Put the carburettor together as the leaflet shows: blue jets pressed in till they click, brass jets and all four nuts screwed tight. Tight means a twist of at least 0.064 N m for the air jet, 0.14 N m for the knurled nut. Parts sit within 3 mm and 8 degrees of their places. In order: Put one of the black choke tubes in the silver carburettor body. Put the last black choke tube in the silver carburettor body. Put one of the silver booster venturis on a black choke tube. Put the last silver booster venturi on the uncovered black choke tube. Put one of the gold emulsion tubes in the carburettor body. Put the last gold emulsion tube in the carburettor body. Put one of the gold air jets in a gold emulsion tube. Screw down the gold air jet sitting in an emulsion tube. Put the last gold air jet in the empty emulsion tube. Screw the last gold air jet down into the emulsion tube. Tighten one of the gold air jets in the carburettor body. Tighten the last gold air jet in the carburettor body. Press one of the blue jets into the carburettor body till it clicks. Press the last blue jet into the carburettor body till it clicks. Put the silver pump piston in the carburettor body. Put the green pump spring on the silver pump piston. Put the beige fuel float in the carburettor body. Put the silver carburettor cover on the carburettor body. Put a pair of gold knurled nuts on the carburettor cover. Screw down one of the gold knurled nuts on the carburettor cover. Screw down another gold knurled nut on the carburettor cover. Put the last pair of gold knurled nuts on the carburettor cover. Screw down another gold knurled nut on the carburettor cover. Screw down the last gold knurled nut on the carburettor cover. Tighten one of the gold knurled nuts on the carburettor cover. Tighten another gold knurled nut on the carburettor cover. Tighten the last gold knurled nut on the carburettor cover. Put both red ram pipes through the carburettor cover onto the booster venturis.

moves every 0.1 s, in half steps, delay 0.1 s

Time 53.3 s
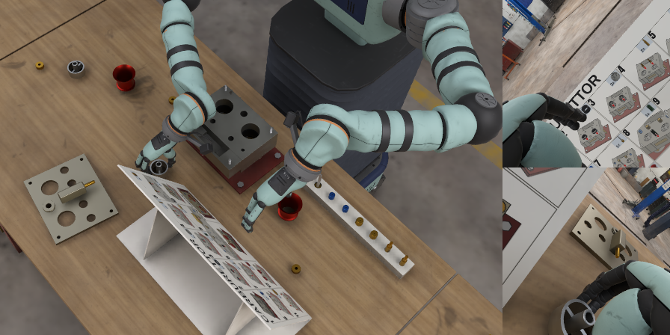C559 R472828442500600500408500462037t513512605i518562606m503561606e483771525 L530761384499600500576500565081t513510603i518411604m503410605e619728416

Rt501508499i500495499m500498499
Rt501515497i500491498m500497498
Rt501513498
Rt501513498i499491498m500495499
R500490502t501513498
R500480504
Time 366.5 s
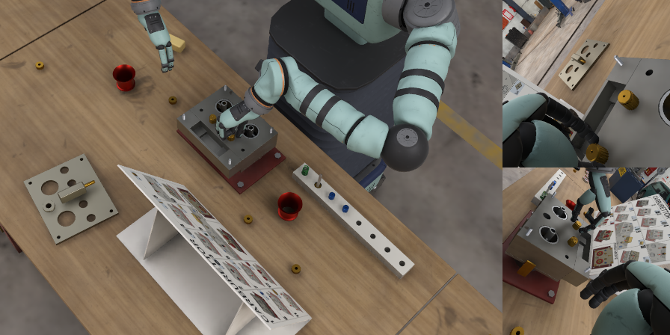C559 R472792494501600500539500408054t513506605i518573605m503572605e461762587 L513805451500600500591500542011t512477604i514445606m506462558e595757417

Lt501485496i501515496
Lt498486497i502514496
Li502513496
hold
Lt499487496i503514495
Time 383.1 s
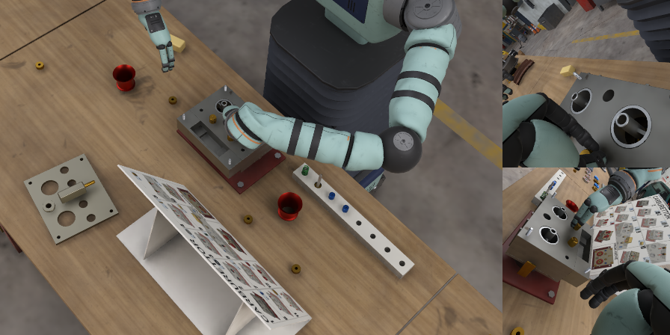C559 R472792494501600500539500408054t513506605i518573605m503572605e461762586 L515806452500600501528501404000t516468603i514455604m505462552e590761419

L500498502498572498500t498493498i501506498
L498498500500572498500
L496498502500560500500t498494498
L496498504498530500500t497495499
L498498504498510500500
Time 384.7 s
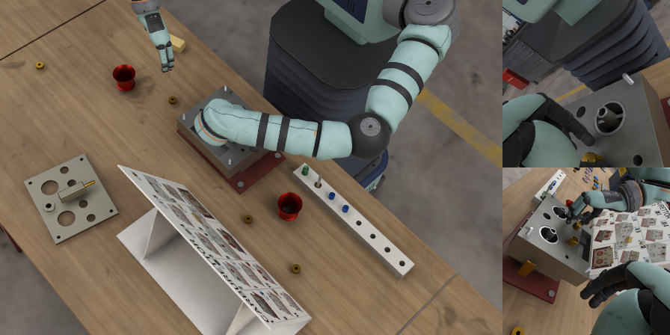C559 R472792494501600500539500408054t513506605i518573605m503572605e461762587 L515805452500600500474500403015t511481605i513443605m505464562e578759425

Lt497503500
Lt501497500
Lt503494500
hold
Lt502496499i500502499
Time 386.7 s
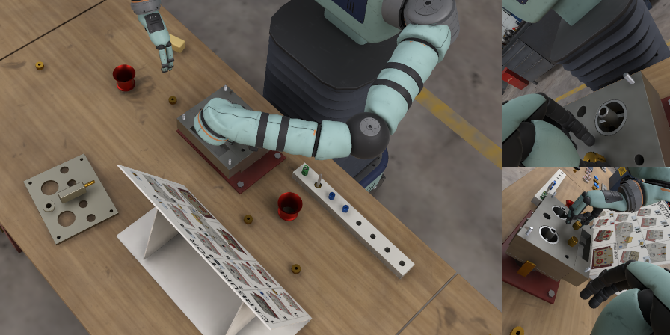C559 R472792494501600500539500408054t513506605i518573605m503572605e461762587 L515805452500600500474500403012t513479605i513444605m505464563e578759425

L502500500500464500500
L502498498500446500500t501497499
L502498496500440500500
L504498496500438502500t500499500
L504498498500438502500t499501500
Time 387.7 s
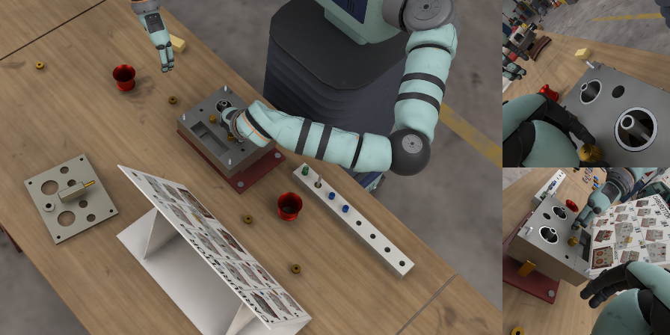C559 R472792494501600500539500408054t513506605i518573605m503572605e461762587 L515805451501600500567499426011t513477604i513444605m505464563e600759416

L502498500500440502500
L502498500500440500500
L500498500500438500500
L500498498500438500500
L502498498500440500500
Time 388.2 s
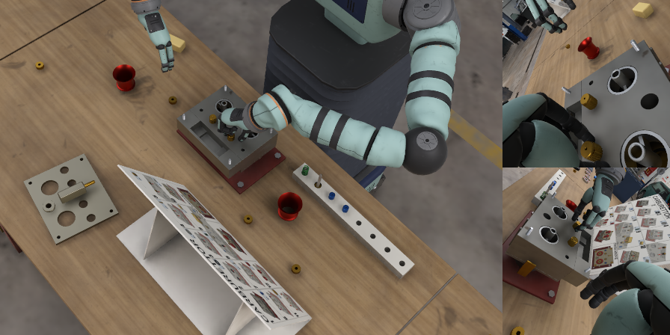C559 R472792494501600500539500408054t513506605i518573605m503572605e461762587 L515805451500600500597500475011t513477604i513443606m505464563e603756415

L502498500500440502500
L502498500500438502500
L504498500500450500500i499502499
L502498502500474500500
hold
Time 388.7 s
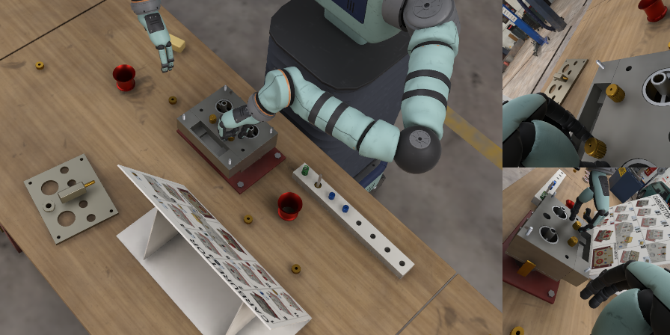C559 R472792494501600500539500408054t513506605i518573605m503572605e461762587 L515805451499600500597500525011t513477604i512444605m505464563e600756416

hold
L504496502
hold
Li500502500
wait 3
Lt500496500i500501500
Li501500500
Lt500496500
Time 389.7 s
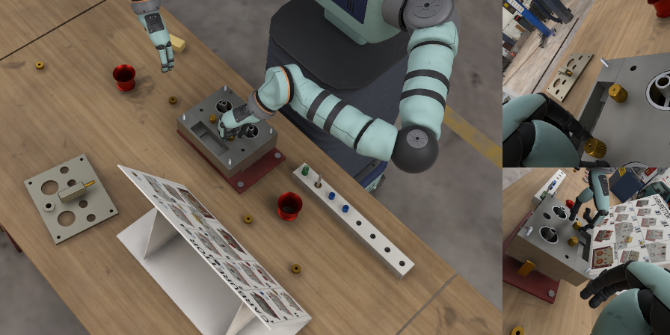C559 R472792494501600500539500408054t513506605i518573605m503572605e461762587 L515805451500600500597500526009t513475604i512443605m505464563e599756416

Lt500496500
Lt500496500i500501500
Lt500496500
Lt500496500
Lt500496500
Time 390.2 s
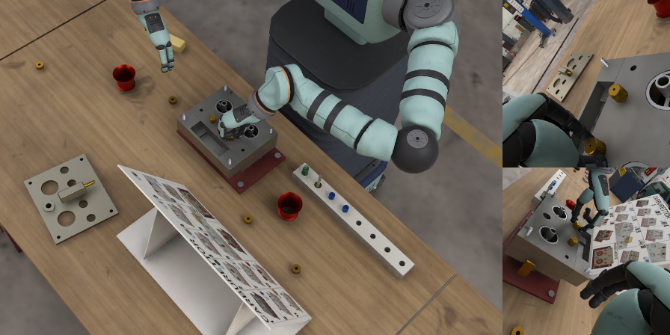C559 R472792494501600500539500408054t513506605i518573605m503572605e461762587 L515805451500600500597500526003t513469605i513443606m505464563e599756416

L502498502t500496500
Lt500498499i500505499m500500499
L502500502t501496498i501507498m500500498
Lm500500497
L502500502t501494498i501508498m500500497
L502500502t501493498i501509498m500500497
Lt501491498i501510498m500500497
Lt501490497i502511498
Lt501489496i502512497m500500497
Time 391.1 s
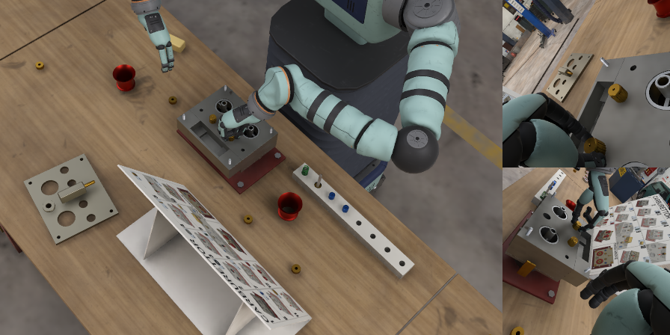C559 R472792494501600500539500408054t513506605i518573605m503572605e461762587 L515805451499600500597501526001t512468604i513445605m506464557e599756416

L502502502i502513496
L502502502t502489496m500500497
L502500502
hold
Lm500499499
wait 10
L502502502500514500500
L502502502500544498500
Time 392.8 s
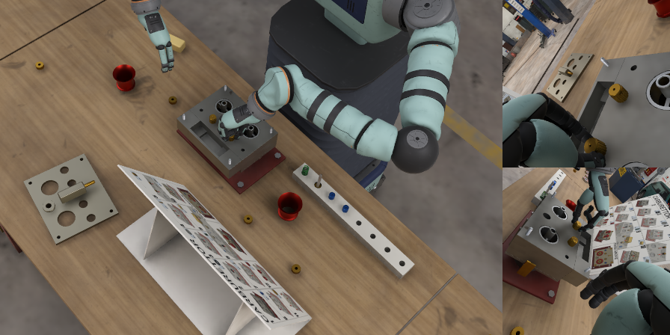C559 R472792494501600500539500408054t513506605i518573605m503572605e461762587 L514805451499600500597501524001t512468604i513446605m506463553e600756416

L504500502500566498500
L502500502500572500500
L502500504500568500500
L503500506500566500500t498490496m500500499
L502496504500490500500
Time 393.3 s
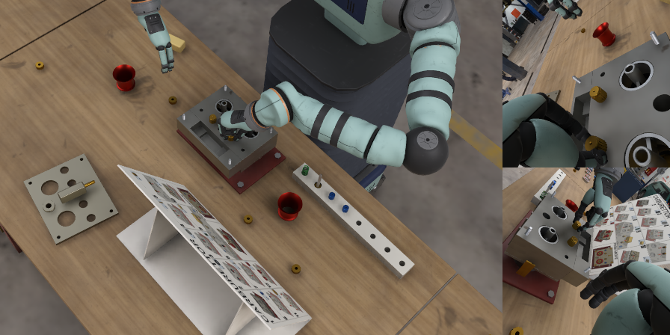C559 R472792494501600500539500408054t513506605i518573605m503572605e461762587 L514805450500600499594500467001t515467604i512444605m506463553e603754415

hold
hold
hold
hold
Lt499492497i502510497
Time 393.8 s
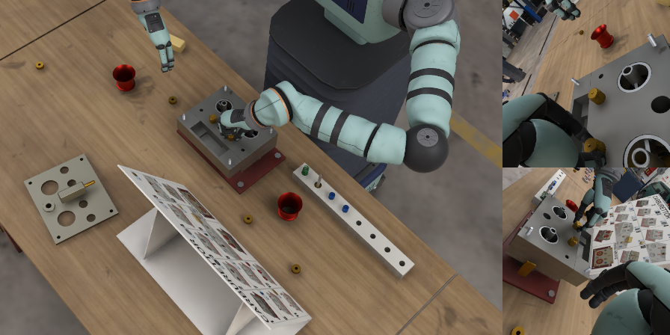C559 R472792494501600500539500408054t513506605i518573605m503572605e461762587 L514805450500600500597500477001t513467604i513445605m506463552e603753415

Lt500497499i501503499
Lt500501500i500499500
Lt500501500i500499500
Lt500502500i500498500
Lt500503500i500498500
L502498502
Lt500504500m500500502
Lt499506500i500501500m500501505
Li500502500
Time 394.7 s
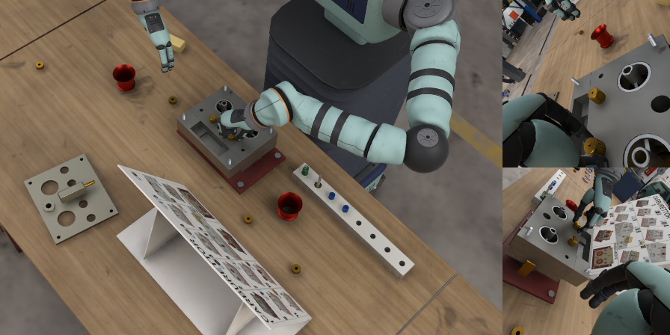C559 R472792494501600500539500408054t513506605i518573605m503572605e461762587 L514805450500600499597500477009t513473604i513441605m506463554e603753415

Lm500501504
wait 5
Li500501500
hold
hold
L502498502500490500500
L502498502500470500500
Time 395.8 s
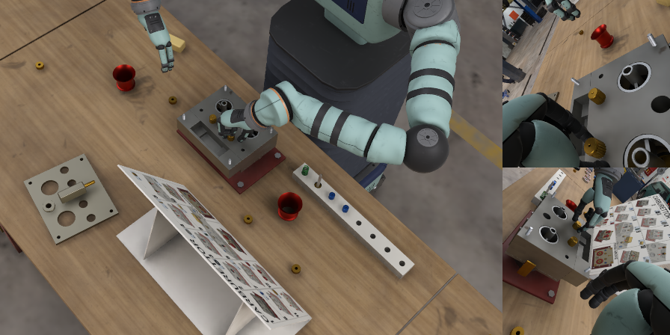C559 R472792494501600500539500408054t513506605i518573605m503572605e461762587 L514805450500600500598500480011t513477604i513442605m506464558e603753415

L502498502500458500500i500501500
L502498504500456500500
L502498504500454500500
L502498502500454500500
L502498502500454500500
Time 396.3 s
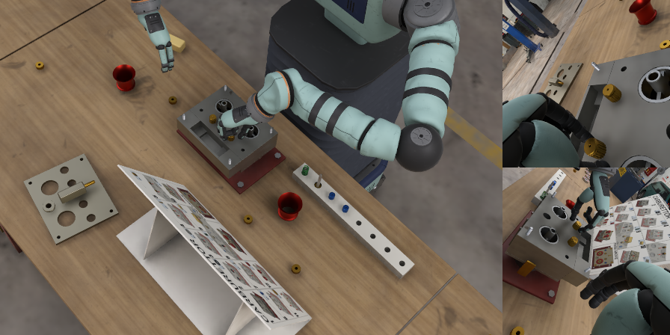C559 R472792494501600500539500408054t513506605i518573605m503572605e461762587 L514805451500600500598500521011t513477604i513443605m506464558e599754415

L502498504500454500500
L502498502498454500500
L500498502498454500500i500501499
L500498502500454500500
L502498502500454500500
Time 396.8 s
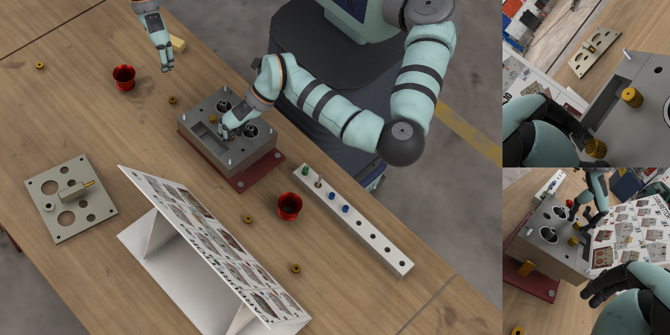C559 R472792494501600500539500408054t513506605i518573605m503572605e461762587 L514805451500600500579500561010t513477604i513444605m506464558e590753418

L502496502500464500500i500501500m499499504
Lt500497500i500502500
Lt501492498i501506499m500500501
Lt501488497i501510498m500500497
Lt500503501i500499501m500500501
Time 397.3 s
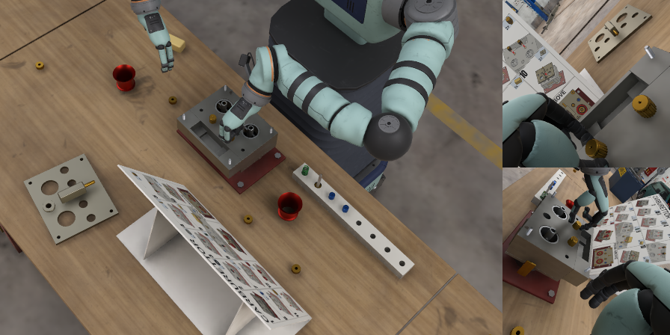C559 R472792494501600500539500408054t513506605i518573605m503572605e461762587 L514805451500600500569500573003t513471603i513446605m505464560e586752419

L504498502t500507502
Lt500508502i500497501m500500502
Lt500504500m500500502
Lt500501500m500500501
hold
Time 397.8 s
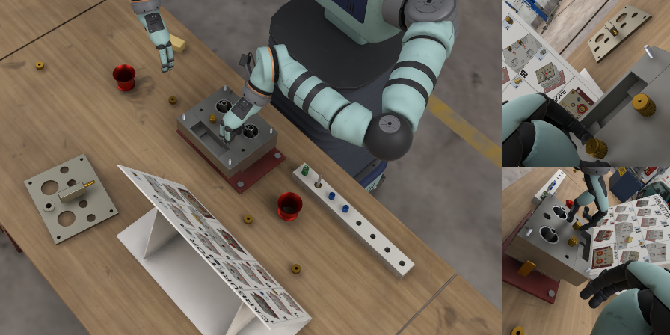C559 R472792494501600500539500408054t513506605i518573605m503572605e461762587 L514805451500600500569500573011t513478605i513444606m505464562e586752419

hold
Lt500494500i500506500
hold
Lt500494500i500505500
Lt500495500i500501499
Lt500495500
Lt500495500
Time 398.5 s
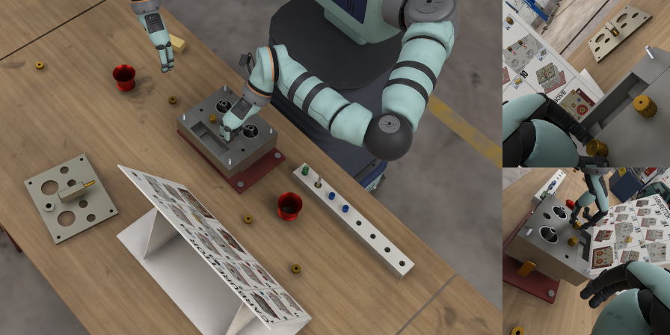C559 R472792494501600500539500408054t513506605i518573605m503572605e461762587 L514805451500600500569500573004t513471605i513446606m505464562e586751419

Lt500496498i501508498
Lt501492497i502513497m500500498
L502500500t501489495i503517495m500500497
hold
Lm500500497
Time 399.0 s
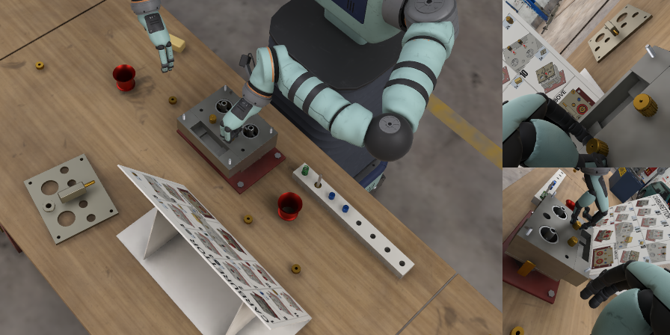C559 R472792494501600500539500408054t513506605i518573605m503572605e461762587 L514805451500600500569500573001t513469604i513448605m505464559e586752419

Lm500500497
L502500502500500500500
hold
Lm500500497
hold
L502500502500500500500
Lm500500498
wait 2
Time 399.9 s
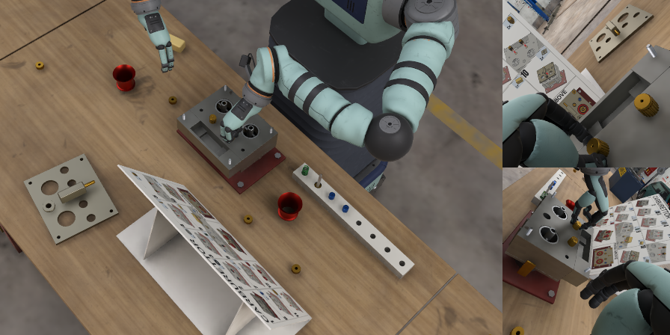C559 R472792494501600500539500408054t513506605i518573605m503572605e461762587 L514805451500600499568501573001t513470604i513448605m505463554e586752419

Lm500499499
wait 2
L502500502500504500500
L502500502500514500500
L502500502500520500500
L502500500500522500500
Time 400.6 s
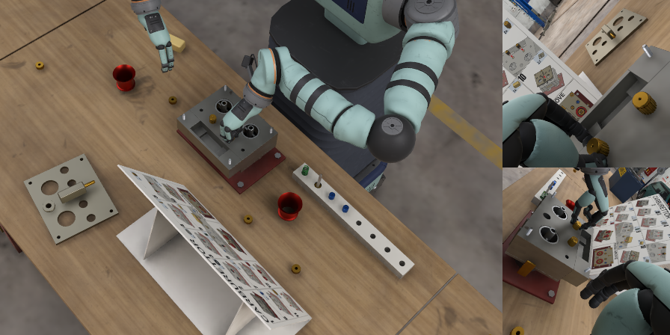C559 R472792494501600500539500408054t513506605i518573605m503572605e461762587 L514805451500600499574501567002t514470604i513448605m505462553e589752419

L502500502502522500500
L500498502502522500500
L500500502500522500500
L502500502500522500500
L502498502500522500500t497488496i502513496
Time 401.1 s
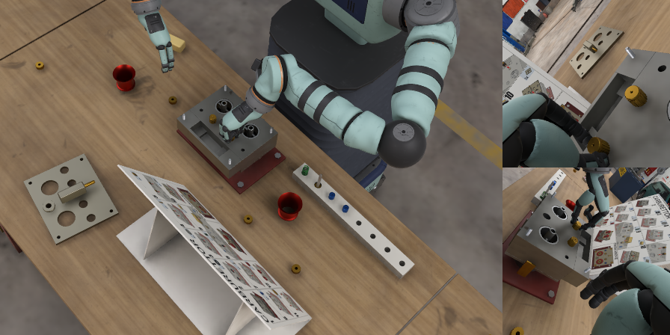C559 R472792494501600500539500408054t513506605i518573605m503572605e461762587 L515805450499600499586501551002t516470604i513449605m505462553e594754417

L500500502500520500500
L500500502500514500500
L500498504500510500500
L502498502500508500500
L502500502500508500500t503492497
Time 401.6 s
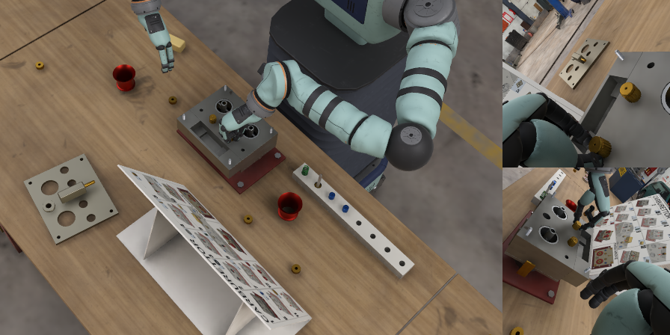C559 R472792494501600500539500408054t513506605i518573605m503572605e461762587 L514805450499600499592501540000t510466603i513451605m505462553e597754416

L502500504500508498500
L502498504502508498500t504494498
L502498502502508500500
L502500502500508500500
L502498504500510500500
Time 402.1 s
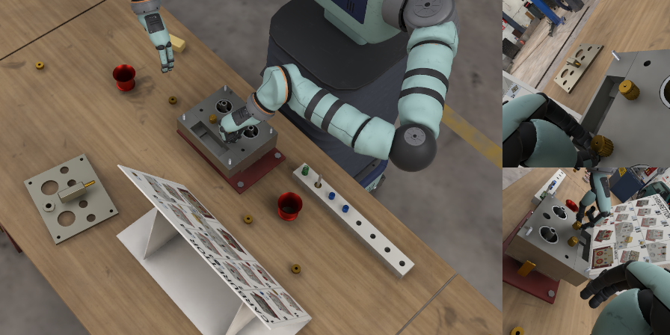C559 R472792494501600500539500408054t513506605i518573605m503572605e461762587 L514806449500600499594500533000t511462602i514454604m505462553e598754416

L502498502500516500500
L500500502500520500500
L500500502500522500500i501508497
L500498504500522500500
L500498504500522500500
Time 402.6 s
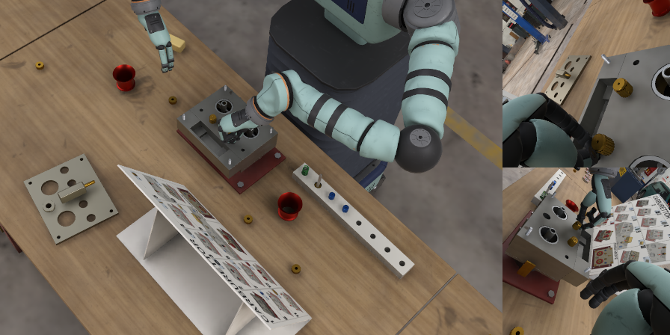C559 R472792494501600500539500408054t513506605i518573605m503572605e461762587 L514806448500600499599500516000t512461601i514456604m505462553e601754415

L500500502500522500500
L500500502500522500500
L500500504500522500500i501506498
L498498504500522500500
L498500502500522500500
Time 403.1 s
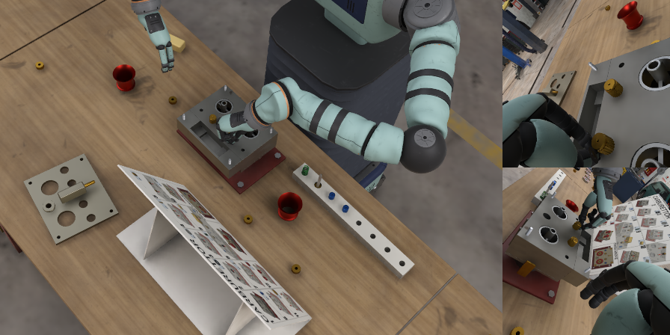C559 R472792494501600500539500408054t513506605i518573605m503572605e461762587 L513806448500600499600500496000t511461602i514457603m505462553e602754415

L498500502500522500500t502496499
L500498504500516500500
L500498504500508500500
Lt503495498i501505498
Lt501502502i499498502m500501510
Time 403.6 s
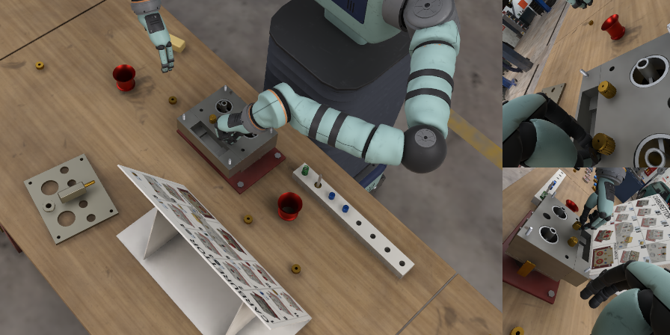C559 R472792494501600500539500408054t513506605i518573605m503572605e461762587 L513806448500600500599500484000t511462602i514458603m505462553e602754415

hold
L500500504500516500500i500499502
L499502506500542500500t502501500i500499500
L495502507500560500500t502495498i501504498m500500499
L495502509500568500500t503489496i502509496m500500497
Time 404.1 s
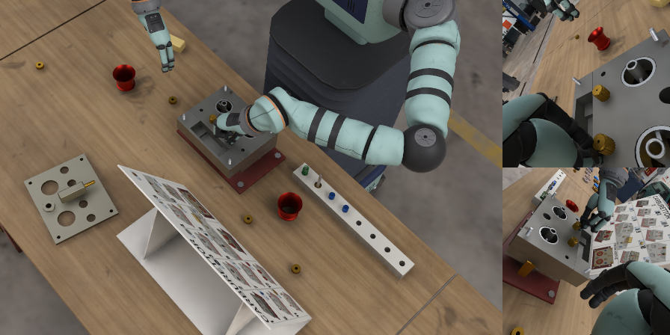C559 R472792494501600500539500408054t513506605i518573605m503572605e461762587 L512806448500600500591500459000t512465604i514458604m505464562e601754415

L495500511500572500500t502488496i502510496
L497500514500574500500m500500497
L500498516500574500500m500500497
L502498516500574500500
L504498518500576500500m500500497
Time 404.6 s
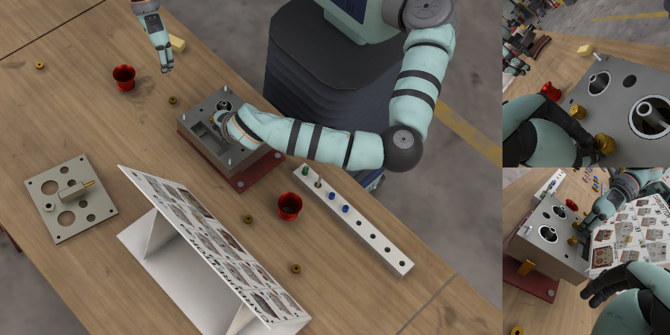C559 R472792494501600500539500408054t513506605i518573605m503572605e461762587 L510806450500600500545500411000t510461603i516461604m505463558e590759419

L506496501500480500500
Lm500500497
hold
Lm500500498
L504498502m500499498
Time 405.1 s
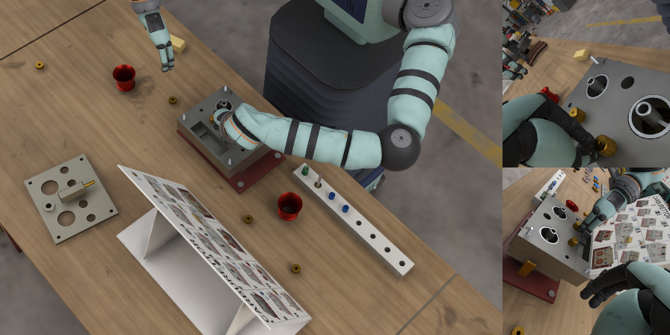C559 R472792494501600500539500408054t513506605i518573605m503572605e461762587 L510806450500600500553500415000t510459602i516460604m505463554e592759418

L502496502t504494498i500507497m500499499
Lt503501500i499501499m500500502
Lt503512502i498490501m500500505
L504498500t504517502i498484501m500502507
L502498500m500501506
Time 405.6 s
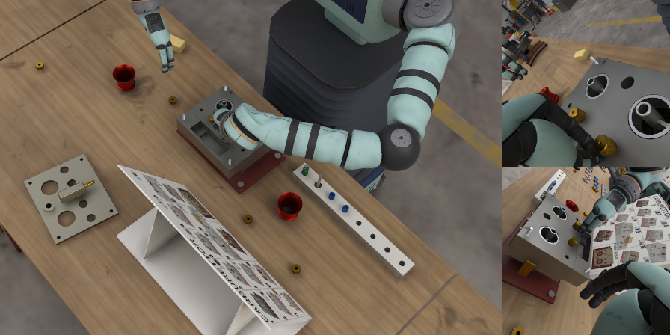C559 R472792494501600500539500408054t513506605i518573605m503572605e461762587 L510805450500600500553500415000t511468604i514454604m505463558e592759418

Lt502510501i499490501
Lt501506500i500495500m500500502
Lt500504500i499496501m500499501
Lm500499501
Lt500501500
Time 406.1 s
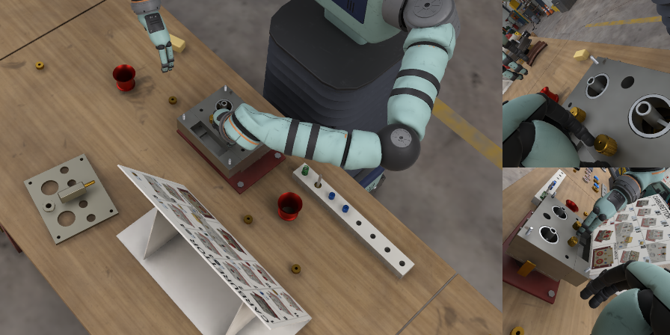C559 R472792494501600500539500408054t513506605i518573605m503572605e461762587 L510805449500600500552500415013t513479604i513444605m506463562e592758418

Lt500499500
Li500498500
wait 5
Li500499501
hold
L500498502
hold
hold
hold
L506498501500486500500
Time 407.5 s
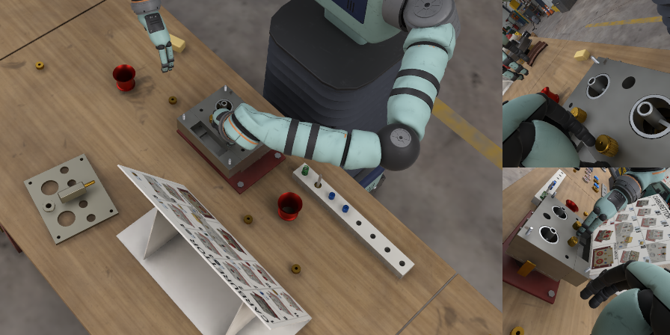C559 R472792494501600500539500408054t513506605i518573605m503572605e461762587 L510805450500600500552500415011t513478604i513444606m506463562e592758418

L510500503500460500500i499498500
L515500505500444500500
L517498504500440500500
L513498505500440500500i500500499
L509498507500440500500i501502499
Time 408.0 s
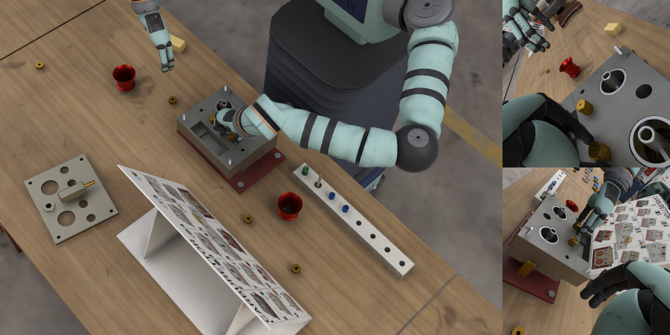C559 R472792494501600500539500408054t513506605i518573605m503572605e461762587 L513805451500600500586500449013t513478604i512442606m506463562e600754415

L507498507500438500500
L507498505500438502500i500501500
L506498503500440502500i500501500
L504496502500454500500
L504496502500478500500t500496500i500502500
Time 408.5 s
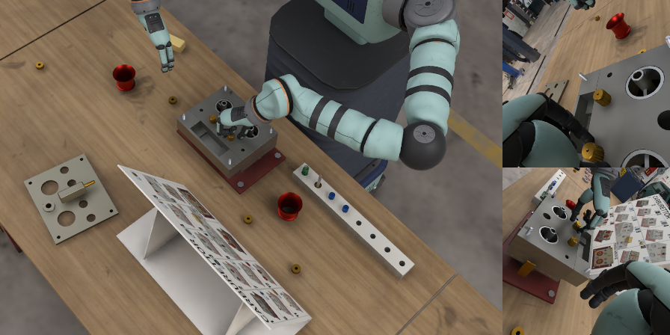C559 R472792494501600500539500408054t513506605i518573605m503572605e461762587 L514805452500600500600500500012t513478604i513444605m506463562e601751415

L504498502500494500500t500492498i501507498m500500498
L504498500t501488497i502511497m500500497
Lt500503500i500499500m500500501
Li499498501m500500502
L504496500t499508502i499497501m500500502
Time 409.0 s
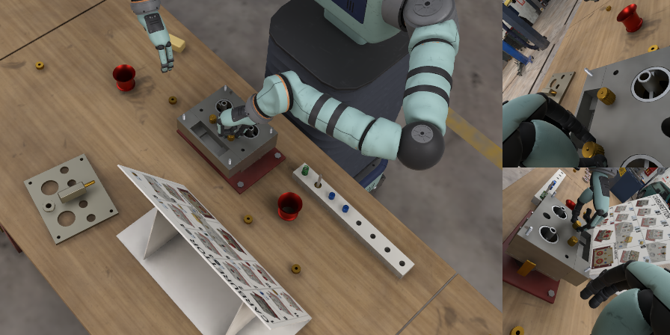C559 R472792494501600500539500408054t513506605i518573605m503572605e461762587 L514805452500600500600500503008t513474604i513444605m506463562e601751415

Lt499504501
L502498500t500501500
hold
Lt500499500
Lt500495500i500505500
Li500506500
Li500504500
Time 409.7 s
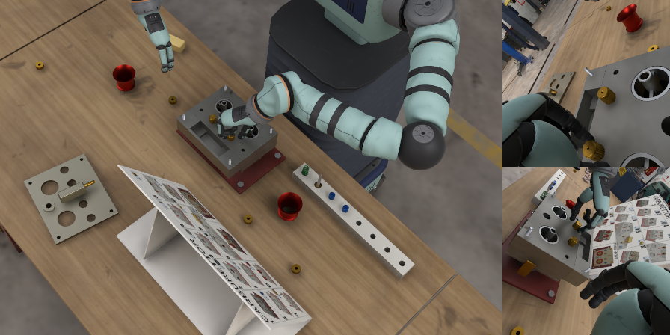C559 R472792494501600500539500408054t513506605i518573605m503572605e461762587 L514805451500600500600500503010t513476604i513444606m506463562e601751415

Lt500496500i500501499
Lt500496500i500500499
Lt500496500
Lt500496500
Lt500499499i501504499
L502500500t500494498i501508498m500500498
Lt501490496i502513497m500500497
Lt501489496
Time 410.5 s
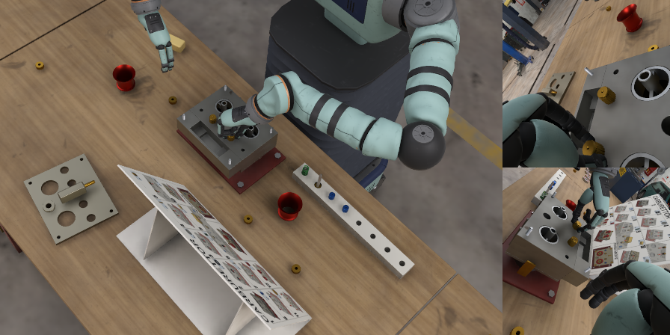C559 R472792494501600500539500408054t513506605i518573605m503572605e461762587 L514805451500600500600500503003t513470604i513445605m506463561e601751415

Lm500500497
Li502512496m500500497
L502502502
Lm500500497
L504500500
hold
Lm500500498
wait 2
Lm500499498
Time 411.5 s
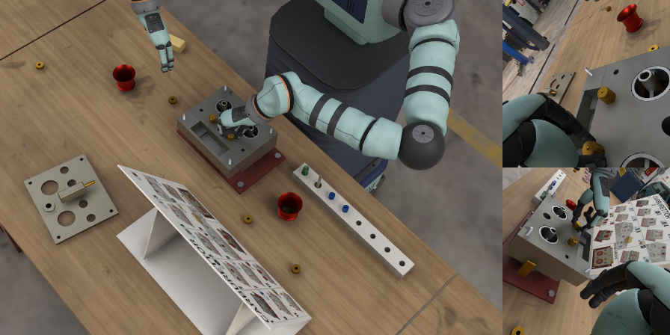C559 R472792494501600500539500408054t513506605i518573605m503572605e461762587 L514805451500600500600500503003t513470604i513446605m506462553e601752415

hold
L502502502
hold
L504500502
hold
L502500500
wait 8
L502502500500504500500
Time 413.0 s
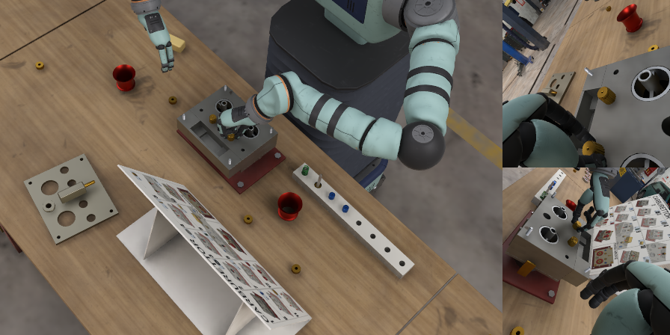C559 R472792494501600500539500408054t513506605i518573605m503572605e461762587 L514805451500600500600500503003t513470604i513446605m506462552e601752415

L502502502500512500500
L504500502500520500500
L504500502500522500500
L502500502500522500500
L502500502500522500500
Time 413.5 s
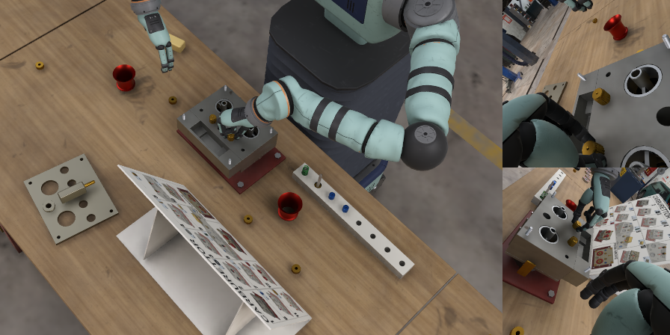C559 R472792494501600500539500408054t513506605i518573605m503572605e461762587 L514805451499600500599501486003t513469604i513446605m506462552e602751415

L502500502500522500500
L502500502500522500500
L502500502500522498500
L504500504500522498500
L502500502500520500500
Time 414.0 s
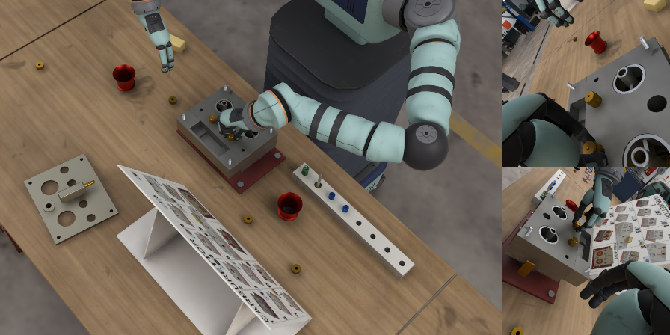C559 R472792494501600500539500408054t513506605i518573605m503572605e461762587 L514805451500600500594500466002t514469604i513446605m506462552e602751415

L502500502500522500500t498490497i502511497
L502496502500492500500
hold
hold
hold
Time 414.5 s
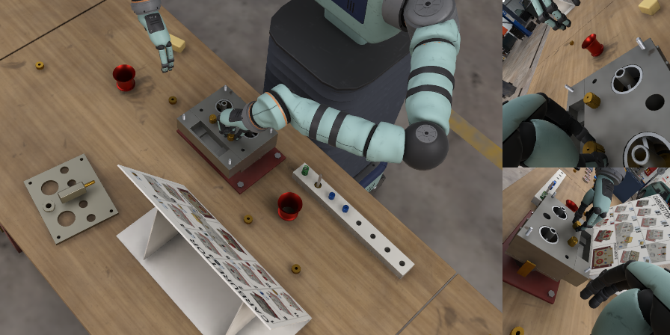C559 R472792494501600500539500408054t513506605i518573605m503572605e461762587 L514805451500600500594500466005t515471604i513445605m506462552e602751415

L502498502
Lt499495498i501506498
Lt500499500i500500501
Lt500501500i500499500
Lt500502500i500498500
Lt500502500i500498500
Li500498500
hold
Lt500501500i500498500
hold
Li500498500
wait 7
L498496502t499503500i500498500
L496496502t499504500i500497500
L498494500500496500500t499506500i500499500m500501502
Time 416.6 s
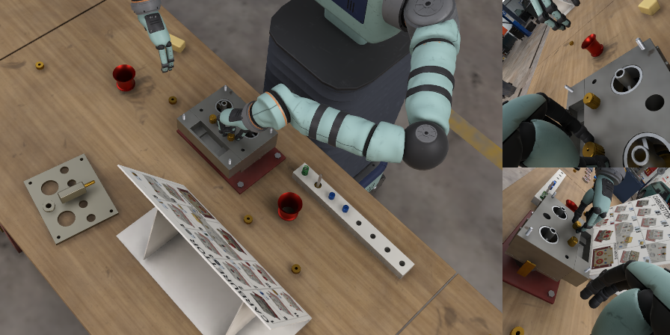C559 R472792494501600500539500408054t513506605i518573605m503572605e461762587 L514805451500600500594500466010t514474604i513441605m506462552e602751415

L500494500500490500500i500501500m500501505
L500496502500484500500i500502500
L502498502500480500500m500500505
L502498500500474500500m499500505
L502496502500468502500m499500505
